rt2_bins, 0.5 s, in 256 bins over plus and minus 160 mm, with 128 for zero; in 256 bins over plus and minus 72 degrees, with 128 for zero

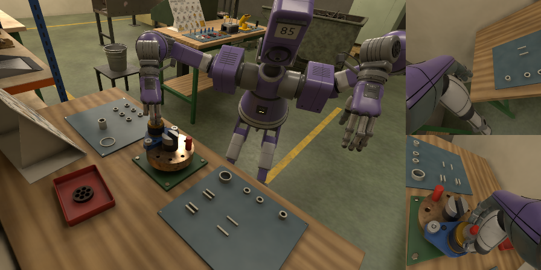R 511 -332 150, 0 -1 -100, 88 48 -1, 35, tips 15 21 124, 24 72 126, 6 72 126, -10 40 66. L 486 240 257, 0 0 -100, -100 0 0, 96, tips 15 12 123, 21 -106 124, 4 -106 125, -13 -107 122. Base. Camera 1113 24 604, -77 -23 -60, -34 94 8

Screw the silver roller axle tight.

0 128 128 128 129 127 183 222 128 134 127 128 123 127 128 123 127 128 128 128 128 128 128 128 128 128 0 128 128 128 128 128 128 128 128 128 128 128 128 128 128 128
